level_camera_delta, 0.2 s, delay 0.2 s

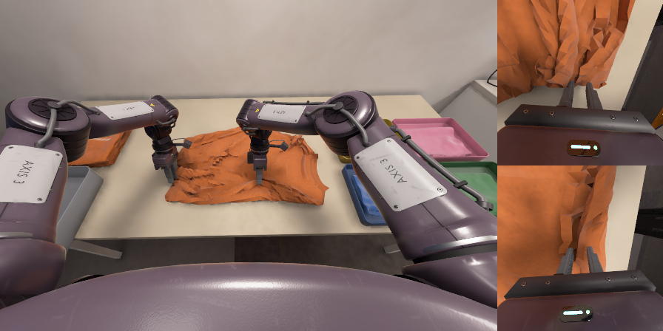R 36 612 360, 0 91 -41, 0 -41 -91, 26. L -313 614 367, 0 91 -41, 1 -41 -91, 22. Base. Head 0 55. Camera 654, -1 82 57, 100 1 0

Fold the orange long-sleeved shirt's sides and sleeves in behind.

R516457513504498501500 L501460511504500500500 B500500500
